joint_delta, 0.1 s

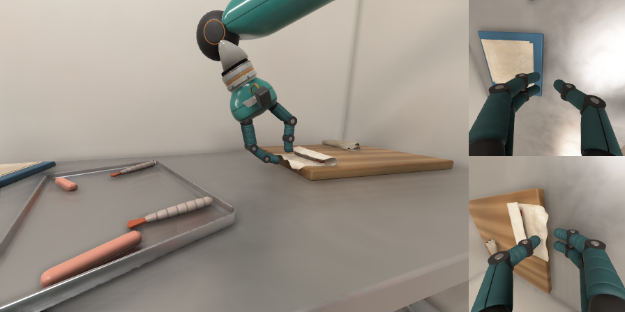R joints 134 54 -110 98 100 -96 -19, 507 -230 891, -6 -52 -85, 10 85 -52, 20, tips 0 -19 145, 12 19 146, -12 18 146. L joints 112 93 -75 114 96 -81 47, 507 311 935, 21 0 -98, -98 1 -21, 21, tips 0 20 145, 12 -19 147, -12 -18 147. Torso joints 382. Base. Head -18 12. Camera 184 -29 959, 93 -30 -21, -31 -95 0

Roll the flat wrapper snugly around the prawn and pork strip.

R495499497500495501500501t500500500i500500500m500500500 L500500500500500500500501t500500500i500500500m500500500 B500500500
